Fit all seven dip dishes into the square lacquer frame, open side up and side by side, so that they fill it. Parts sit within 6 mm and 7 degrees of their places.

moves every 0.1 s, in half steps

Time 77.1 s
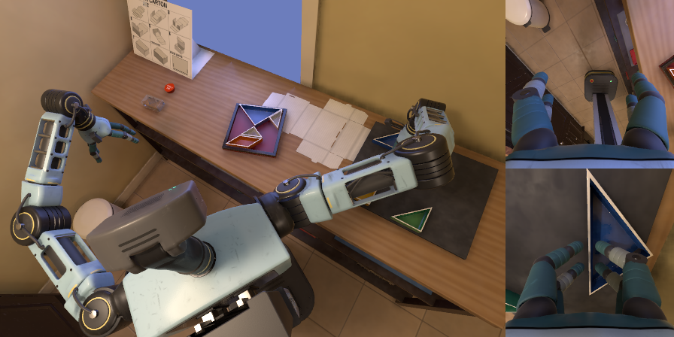C564 R602733362503600503551496586016t518484631i519516631m481516631r481484631e569636304 L361676352501600497588500547112t519566631i519434631m481434631r481566631e350645280

R498516498
R498510500
R500504498
hold
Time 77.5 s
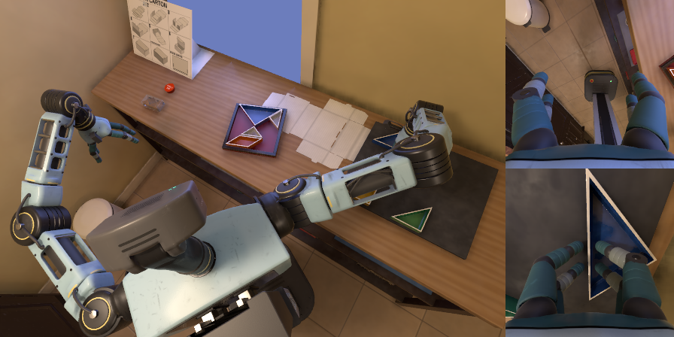C564 R602735362503600503551496586016t518484631i519516631m481516631r481484631e569637305 L361676352501600497588500547112t519566631i519434631m481434631r481566631e350645280

hold
hold
Rt500506500i500495500m500495500r500505500
hold
Rt500506500i500494500m500495500r500505500
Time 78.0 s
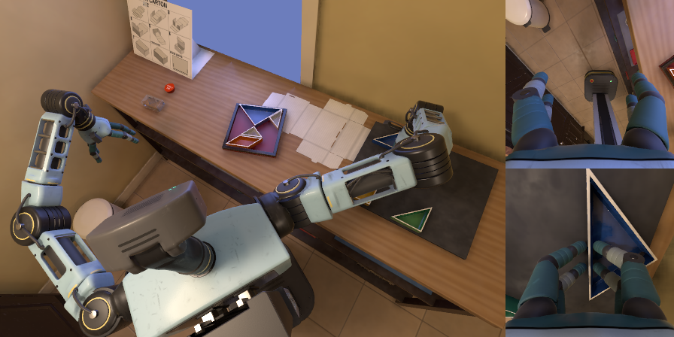C564 R602735362503600503551496586007t518489631i519512631m481512631r481488631e569637305 L361676352501600497588500547112t519566631i519434631m481434631r481566631e350645280

Rt500506500i500494500m500495500r500505500
Rt500506500i500494500m500495500r500505500
Rt500501500i500499500m500495500r500505500
Rt500503499i500497499m500498499r500502499
Rt500515492i500478488m500480489r500519489
